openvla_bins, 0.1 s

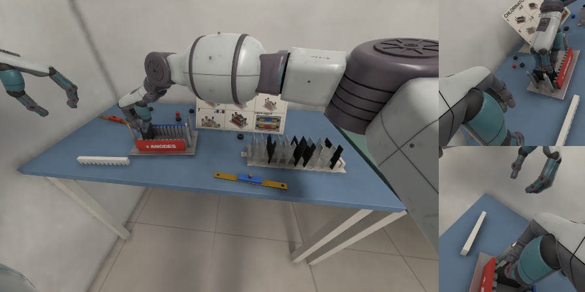R -289 -67 544, -14 70 70, -97 -25 7, 0, tips 21 49 153, 25 68 155, 8 56 79. L -508 -125 457, 0 76 65, -60 52 -61, 50, tips 22 -23 153, 30 -93 154, 6 -93 154. Camera 407, 0 -76 -65

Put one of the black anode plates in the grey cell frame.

128 128 128 128 128 128 0 128 127 128 128 129 129 128 128 128 128 128 128 128 128 128 108 128 128 128 128 128 128 128 128 128
